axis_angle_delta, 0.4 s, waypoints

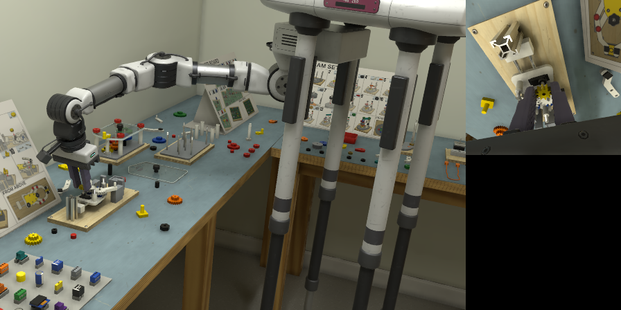R 511 527 80, 5 -27 -96, 98 18 0, 21. Base. Camera -516 1405 661, 51 -79 -34, -82 -57 9

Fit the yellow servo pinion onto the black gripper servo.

position: -0.1 0.1 -0.3; rotation: -0.06 -0.05 1.00 2.3; gripper: 0.0
base: 0.0 0.0 0.0
